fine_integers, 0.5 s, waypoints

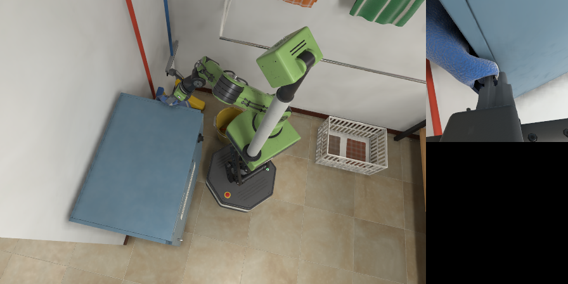R 351 356 1151, 28 55 -78, -62 73 29, 4. Camera -277 591 2282, 28 -25 -93, -54 -84 6
35106,35605,115125,-7827,24758,6415,359

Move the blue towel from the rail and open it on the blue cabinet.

30572,40578,114895,-8673,24845,4884,47
